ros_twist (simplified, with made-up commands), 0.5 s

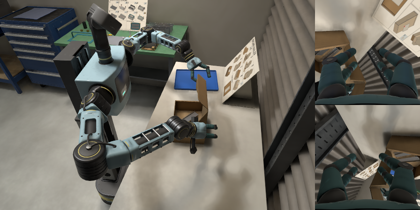R 532 -196 987, 57 51 -65, -82 32 -47, 49, tips 18 -33 131, 19 33 131, -19 33 131, -19 -33 131. L 522 207 985, 60 -48 -65, 80 36 47, 50, tips 19 33 131, 19 -33 131, -19 -33 131, -19 33 131. Base. Camera 437 -798 1687, -14 73 -67, 99 14 -6

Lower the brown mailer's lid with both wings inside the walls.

right_twist: {linear: {x: -0.010, y: 0.094, z: 0.002}, angular: {x: 0.07, y: -0.08, z: 0.54}}
right_gripper: {position: 0.050}
right_thumb: {thumb_x: 0.000, thumb_y: 0.000, thumb_z: 0.000}
right_index: {index_x: 0.000, index_y: 0.000, index_z: 0.000}
right_middle: {middle_x: 0.000, middle_y: 0.000, middle_z: 0.000}
right_ring: {ring_x: 0.000, ring_y: 0.000, ring_z: 0.000}
left_twist: {linear: {x: -0.005, y: -0.093, z: 0.003}, angular: {x: -0.07, y: -0.08, z: -0.55}}
left_gripper: {position: 0.050}
left_thumb: {thumb_x: 0.000, thumb_y: 0.000, thumb_z: 0.000}
left_index: {index_x: 0.000, index_y: 0.000, index_z: 0.000}
left_middle: {middle_x: 0.000, middle_y: 0.000, middle_z: 0.000}
left_ring: {ring_x: 0.000, ring_y: 0.000, ring_z: 0.000}
cmd_vel: {linear: {x: 0.000, y: 0.000}, angular: {z: 0.000}}
